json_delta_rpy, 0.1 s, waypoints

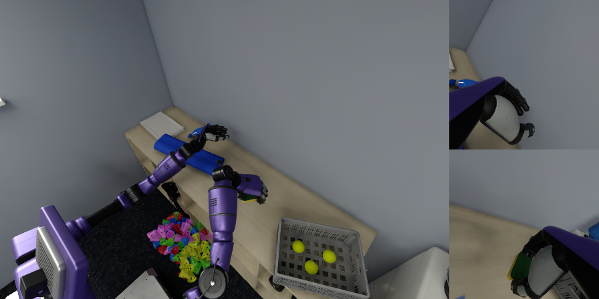R 1067 -199 953, 0 0 -100, 83 -56 0, 75, tips 26 29 218, 37 131 220, 7 130 220, -21 124 213, -48 127 191. L 1305 243 1044, 82 -50 -28, -52 -86 0, 40, tips 26 -49 217, 36 -114 219, 7 -115 219, -22 -116 213, -48 -120 191. Camera 517 -648 2116, 45 52 -72, 70 -71 -8

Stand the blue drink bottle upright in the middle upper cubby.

{"right": {"position": {"x": 0.0, "y": -0.1, "z": -0.1}, "rotation": {"roll": 0.1, "pitch": 0.3, "yaw": -0.1}, "grip": 0.35, "thumb": {"thumb_x": 0.2, "thumb_y": 4.3, "thumb_z": -0.3}, "index": {"index_x": 0.0, "index_y": -2.9, "index_z": -0.4}, "middle": {"middle_x": 0.1, "middle_y": -2.9, "middle_z": -1.0}, "ring": {"ring_x": 0.0, "ring_y": -0.1, "ring_z": 0.0}, "little": {"little_x": 0.1, "little_y": -0.2, "little_z": 0.0}}, "left": {"position": {"x": 1.0, "y": 0.1, "z": 0.6}, "rotation": {"roll": 0.1, "pitch": 0.1, "yaw": -0.3}, "thumb": {"thumb_x": -0.4, "thumb_y": -0.5, "thumb_z": -0.3}, "index": {"index_x": 0.0, "index_y": -0.2, "index_z": 0.1}, "middle": {"middle_x": 0.0, "middle_y": -0.2, "middle_z": 0.1}, "ring": {"ring_x": -0.1, "ring_y": 0.4, "ring_z": -0.7}, "little": {"little_x": 0.0, "little_y": -0.2, "little_z": 0.0}}}
